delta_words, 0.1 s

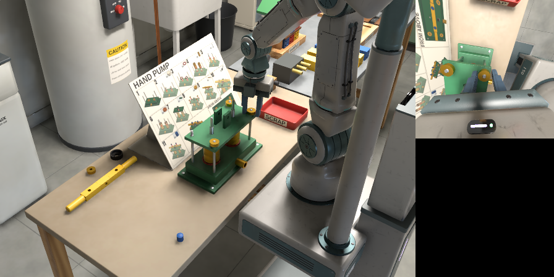R 135 806 1176, 0 100 1, 93 0 -38, 32. Base. Camera 965, 0 61 79, 100 0 0

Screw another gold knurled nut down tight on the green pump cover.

R right 0 ccw 29 B500500500
